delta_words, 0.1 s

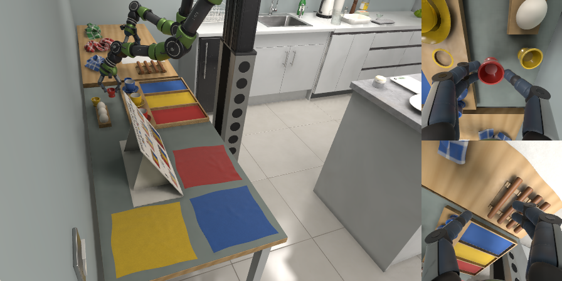R -447 707 1880, 1 100 0, 48 0 88, 70, tips 0 -44 146, 12 43 147, -12 43 147. L -487 800 1488, -1 100 0, -96 0 -28, 40, tips 0 29 145, 12 -28 147, -12 -29 147. Base. Camera 1685, 5 60 80, 100 -8 0

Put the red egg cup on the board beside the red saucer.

R right 0 tipaway 0 close 1t500500500i500499500m500500500 L right 16 up 25 near 24 ccw 1 close 15t500494499i500505499m500505499 B500500500
